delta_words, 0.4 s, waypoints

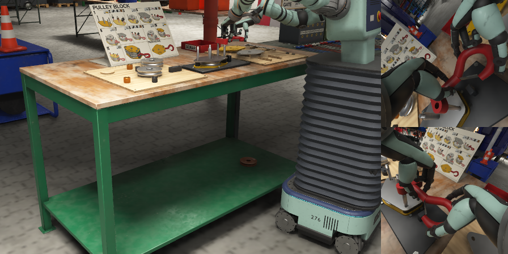R 226 284 1947, -25 86 -44, -88 -1 48, 48, tips 13 -2 104, 13 79 105, 5 38 52. L 173 281 1898, 0 100 2, 66 2 -75, 5, tips 14 -27 104, 14 -52 105, 5 -37 53. Base. Camera 1248, 0 35 94, 100 -1 0

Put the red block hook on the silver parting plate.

R left 1 down 4 tipaway 0 close 15t500527499i501473499 L left 1 down 5 near 1 close 5t502478491i502522490m500500500
